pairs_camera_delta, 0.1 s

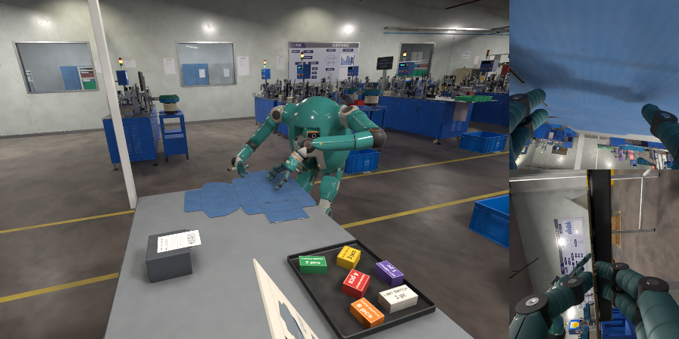R -46 24 1469, 28 31 -91, 3 94 33, 0, tips 0 -7 145, 12 7 146, -12 7 147. L 90 59 1268, -68 73 13, 24 38 -89, 100, tips 0 59 145, 12 -58 147, -12 -57 147. Base. Camera 1304, -3 -94 -33

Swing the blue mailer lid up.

R: position x=+2 y=-1 z=+3 rotation rx=-0.1 ry=-0.1 rz=-0.1 thumb thumb_x=+0 thumb_y=+23 thumb_z=-14 index index_x=+0 index_y=-18 index_z=-9 middle middle_x=+0 middle_y=-18 middle_z=-10 | L: grip=+1 thumb thumb_x=+0 thumb_y=+0 thumb_z=+0 index index_x=+0 index_y=+0 index_z=+0 middle middle_x=+0 middle_y=+0 middle_z=+0 | base forward=+0 left=+0 turn_left=+0.0
